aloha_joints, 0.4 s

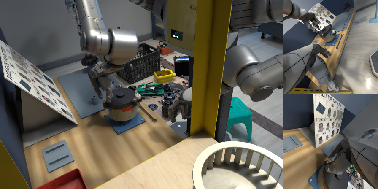R joints 114 19 -107 71 -73 100 -30, 586 15 123, 0 0 -100, 8 -100 0, 12, tips 15 31 134, 17 70 136, 7 47 80, -11 43 71. L joints 104 97 -126 128 -70 23 153, 429 265 67, 0 0 -100, -56 83 0, 104, tips 9 10 133, 26 -112 134, 7 -112 135, -11 -43 71. Torso joints 658. Base. Camera 901 583 553, -53 -63 -56, -72 69 -8
[1.807, 1.688, -2.200, 2.228, -1.229, 0.398, 2.670, 1.00, 0.009, 0.010, 0.133, 0.026, -0.112, 0.134, 0.007, -0.112, 0.135, -0.011, -0.043, 0.071, 1.986, 0.324, -1.867, 1.232, -1.281, 1.749, -0.526, 0.11, 0.015, 0.031, 0.134, 0.017, 0.070, 0.136, 0.007, 0.047, 0.080, -0.011, 0.043, 0.071, 0.658, 0.000, 0.000, 0.000]

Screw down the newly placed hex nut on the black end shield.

[1.807, 1.688, -2.200, 2.227, -1.230, 0.398, 2.670, 0.99, 0.008, 0.010, 0.133, 0.026, -0.112, 0.134, 0.007, -0.113, 0.135, -0.011, -0.043, 0.071, 1.995, 0.334, -1.863, 1.256, -1.307, 1.733, -0.566, 0.11, 0.015, 0.031, 0.134, 0.016, 0.070, 0.136, 0.007, 0.047, 0.080, -0.011, 0.043, 0.071, 0.658, 0.000, 0.000, 0.000]
